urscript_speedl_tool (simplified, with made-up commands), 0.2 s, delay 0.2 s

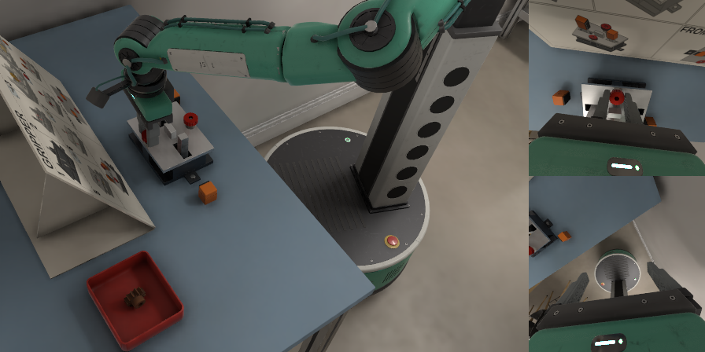R -63 672 1048, 0 100 0, -25 0 97, 110. L -118 812 706, 0 100 -1, -52 0 86, 26. Base. Camera 889, 9 79 61, 99 -12 0

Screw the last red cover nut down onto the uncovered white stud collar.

right: speedl(in_tool([0.000, 0.000, 0.000, 0.00, 0.00, 0.00]), a=5)
right: rq_move(0)
left: speedl(in_tool([0.000, 0.000, 0.000, 0.00, 0.00, 0.00]), a=5)
left: rq_move(160)
set_base([0.000, 0.000, 0.00])
